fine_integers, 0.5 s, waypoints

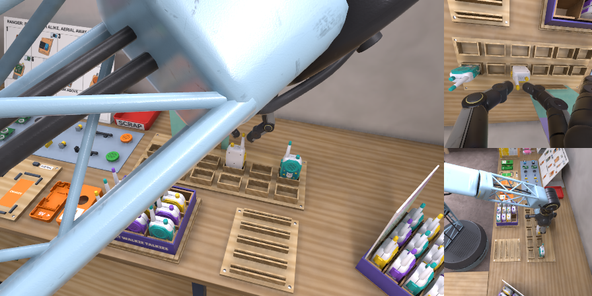R 854 192 142, -5 9 -99, -46 88 11, 17, tips 0 -21 176, 30 124 157, 0 19 178, -30 125 157. Camera 341 -167 650, 57 48 -67, 66 -75 3
85408,19169,14221,7453,-30255,-1611,1740,0,-2145,17622,3034,12440,15731,0,1925,17835,-3034,12452,15710

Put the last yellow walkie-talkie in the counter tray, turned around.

85288,19166,14193,7439,-30234,-1461,0,0,-1227,17624,3034,12393,15774,0,983,17844,-3034,12476,15748
